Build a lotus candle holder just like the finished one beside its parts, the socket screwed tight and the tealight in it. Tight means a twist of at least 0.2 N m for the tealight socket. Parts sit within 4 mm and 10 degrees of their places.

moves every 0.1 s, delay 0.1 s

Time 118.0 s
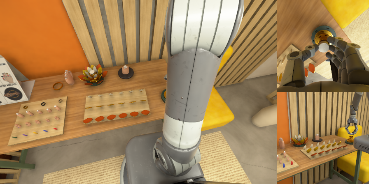C556 R556662369500600501583501444031t500474675i530522677m500529679r470522676e524528303 E490556

R501508500
R500503500
hold
hold
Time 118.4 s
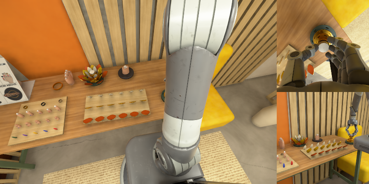C556 R556664369500600500583500444031t500474675i530522677m500529679r470521676e524529305 E490556

hold
hold
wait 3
R500502501498500500500
R499504501497500500500
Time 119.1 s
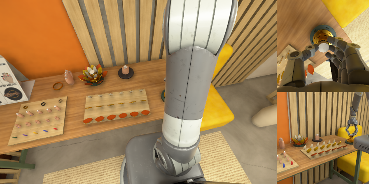C556 R556664370500600499583499444031t500474675i530522677m500529679r470521676e523529306 E490556

R499505501
R500504499499500500500
R500503499
R499503499
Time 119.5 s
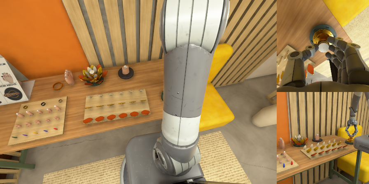C556 R556665369500600497583498444031t500474675i530522677m500529679r470521676e522530307 E490556

R500504499
R500504500
R500504501
R500504501
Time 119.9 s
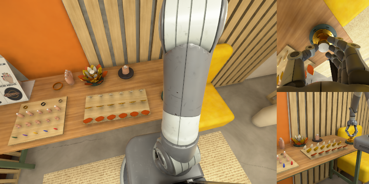C556 R555667369500600497583498444031t500474675i530522677m500529679r470521676e522530308 E490556

R500504500
hold
hold
Rt500505499i500499500m500492498
Rt500502500m500497500
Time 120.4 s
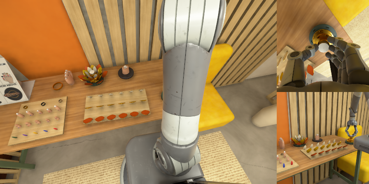C556 R556667369500600497583498444031t500474675i530522677m500529678r470521676e522531309 E490556

Rt500499500i500501500m500501500r500501500
Rt500498500i500503500m500502500r500502500
Rt500497500i500505500m500503500r500504500
Rt500496500i500505500m500504500r500505500
